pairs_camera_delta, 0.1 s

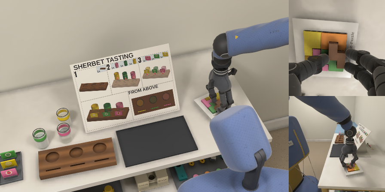R 315 30 1837, 6 71 70, 49 59 -64, 31, tips 0 -27 176, 15 26 178, -15 26 178. Base. Camera 1389, -5 -70 -71

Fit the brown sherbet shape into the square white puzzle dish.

position x=+1 y=+3 z=+1 rotation rx=-0.1 ry=+0.0 rz=-0.1 grip=-15 thumb thumb_x=+0 thumb_y=+6 thumb_z=-2 index index_x=+0 index_y=-5 index_z=-2 middle middle_x=+0 middle_y=-7 middle_z=-2 | base forward=+0 left=+0 turn_left=+0.0
